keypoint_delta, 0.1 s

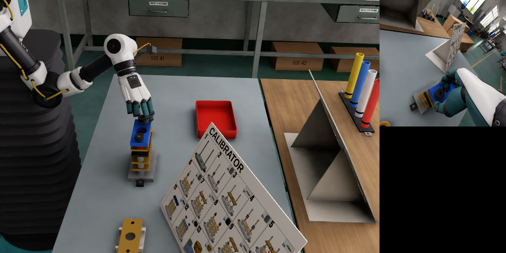R -128 713 1039, 1 100 1, 52 0 -85, 42, tips 15 19 124, 24 75 125, 7 75 125, -10 40 66, -21 39 60. Base. Camera 1683, 2 58 81, 100 -3 0

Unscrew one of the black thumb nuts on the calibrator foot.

R502501501513499506480499492t499500501i500500500m500500500r500500500l500500500 B500500500
